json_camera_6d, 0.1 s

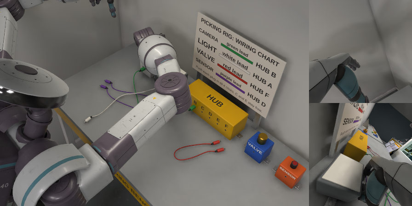R 40 -78 1649, 2 66 75, 54 62 -57, 0, tips 18 43 133, 27 71 136, 9 55 79. L -241 -460 1675, 1 67 75, 66 55 -50, 119, tips 22 14 152, 30 -130 154, 6 -130 154. Base. Camera 1209, 0 -67 -74
{"right": {"position": [0.040, -0.078, 1.649], "rotation": [0.840, -0.414, 0.350, 0.542, 0.622, -0.565], "gripper": 0.000, "thumb": [0.018, 0.043, 0.133], "index": [0.027, 0.071, 0.136], "middle": [0.009, 0.055, 0.079]}, "left": {"position": [-0.241, -0.460, 1.675], "rotation": [0.749, -0.501, 0.435, 0.663, 0.553, -0.504], "gripper": 0.119, "thumb": [0.022, 0.014, 0.152], "index": [0.030, -0.130, 0.154], "middle": [0.006, -0.130, 0.154]}, "base": [0.000, 0.000, 0.000]}

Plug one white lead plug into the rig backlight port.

{"right": {"position": [0.038, -0.083, 1.640], "rotation": [0.840, -0.410, 0.355, 0.542, 0.622, -0.565], "gripper": 0.000, "thumb": [0.019, 0.042, 0.133], "index": [0.027, 0.071, 0.136], "middle": [0.009, 0.055, 0.079]}, "left": {"position": [-0.241, -0.459, 1.675], "rotation": [0.749, -0.500, 0.435, 0.663, 0.554, -0.504], "gripper": 0.119, "thumb": [0.022, 0.014, 0.152], "index": [0.030, -0.130, 0.154], "middle": [0.006, -0.130, 0.154]}, "base": [0.000, 0.000, 0.000]}
